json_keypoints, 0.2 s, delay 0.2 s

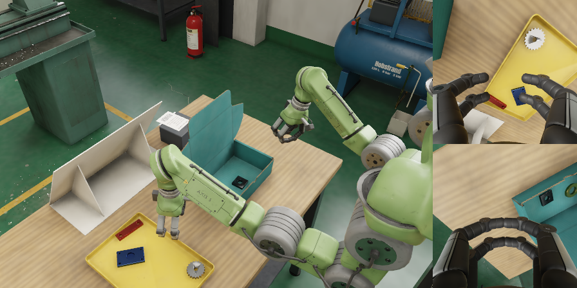R 500 -220 132, 18 14 -97, 39 90 20, 0, tips 19 -6 129, 18 4 130, -18 5 130, -18 -5 131. L 566 279 118, 4 0 -100, -51 86 -3, 50, tips 19 33 132, 18 -33 132, -18 -33 132, -18 33 132. Base. Camera 67 713 1018, 46 -58 -67, -78 -62 0
{"right": {"points": [478.7, -237.0, 248.9, 495.9, -228.8, 130.0, 503.7, -210.9, 134.0], "thumb": [18.9, -5.7, 129.5], "index": [18.4, 3.9, 129.6], "middle": [-18.4, 4.8, 130.4], "ring": [-18.4, -5.0, 130.7]}, "left": {"points": [560.2, 279.4, 238.3, 547.8, 308.9, 117.5, 583.3, 248.8, 119.3], "thumb": [18.6, 33.1, 132.1], "index": [18.4, -32.8, 132.4], "middle": [-18.4, -33.0, 131.9], "ring": [-18.4, 32.8, 132.1]}, "base": [0.0, 0.0, 0.000]}

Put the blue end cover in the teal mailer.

{"right": {"points": [479.3, -236.4, 248.7, 496.3, -228.4, 129.7, 504.3, -210.1, 133.8], "thumb": [18.7, 8.1, 119.7], "index": [18.4, -17.6, 113.6], "middle": [-18.4, -17.7, 112.8], "ring": [-18.4, 18.1, 113.6]}, "left": {"points": [620.8, 370.8, 207.9, 595.9, 394.9, 87.9, 647.1, 347.6, 88.0], "index": [18.4, -32.7, 132.5], "middle": [-18.4, -33.7, 132.1], "ring": [-18.4, 32.8, 131.4]}, "base": [0.0, 0.2, 0.000]}
